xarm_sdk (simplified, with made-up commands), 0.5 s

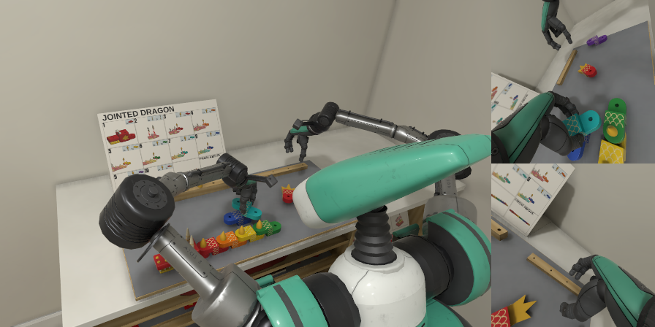R 702 -235 134, 0 1 -100, 100 5 0, 54, tips 15 12 125, 24 81 125, 6 81 125, -10 40 66, -21 39 59. L 561 31 83, -1 0 -100, -71 71 0, 33, tips 15 -22 124, 24 -70 126, 7 -70 125, -10 -43 56, -22 -41 51. Base. Camera -130 419 726, 75 -41 -53, -45 -89 6
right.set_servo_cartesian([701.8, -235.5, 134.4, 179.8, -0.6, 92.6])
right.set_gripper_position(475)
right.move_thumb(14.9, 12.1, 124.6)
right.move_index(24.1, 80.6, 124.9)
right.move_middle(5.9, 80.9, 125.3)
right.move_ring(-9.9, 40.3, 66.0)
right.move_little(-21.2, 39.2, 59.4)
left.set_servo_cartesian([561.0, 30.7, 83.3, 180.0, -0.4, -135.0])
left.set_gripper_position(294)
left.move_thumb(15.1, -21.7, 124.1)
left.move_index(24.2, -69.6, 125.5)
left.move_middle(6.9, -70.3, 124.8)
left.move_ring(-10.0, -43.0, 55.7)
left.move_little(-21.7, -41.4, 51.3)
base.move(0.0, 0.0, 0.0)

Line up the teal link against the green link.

right.set_servo_cartesian([701.6, -235.9, 134.0, 179.8, -0.6, 92.6])
right.set_gripper_position(479)
right.move_thumb(15.1, 11.7, 124.5)
right.move_index(24.1, 80.8, 124.9)
right.move_middle(5.9, 80.6, 125.2)
right.move_ring(-10.1, 40.3, 65.3)
right.move_little(-21.4, 39.6, 59.1)
left.set_servo_cartesian([554.6, -60.9, 77.4, 180.0, -0.4, -95.4])
left.set_gripper_position(164)
left.move_thumb(16.0, -35.0, 121.3)
left.move_index(22.4, -62.1, 123.3)
left.move_middle(6.5, -63.7, 122.9)
left.move_ring(-10.1, -43.4, 55.3)
left.move_little(-21.1, -40.6, 52.0)
base.move(-0.1, -0.1, 0.0)
